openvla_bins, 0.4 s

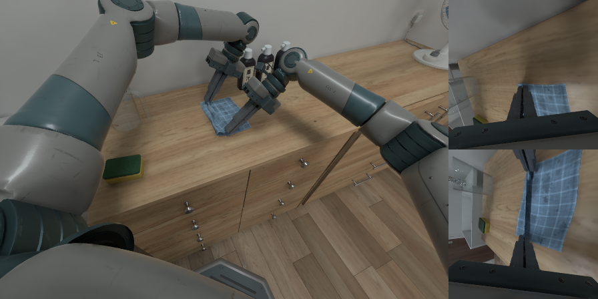R 19 -69 610, -67 63 39, 66 27 70, 2. L -61 -198 717, -48 68 55, 81 10 58, 3. Camera 455, 0 -63 -77

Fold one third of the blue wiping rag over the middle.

128 128 128 128 128 128 9 129 128 128 129 128 128 11
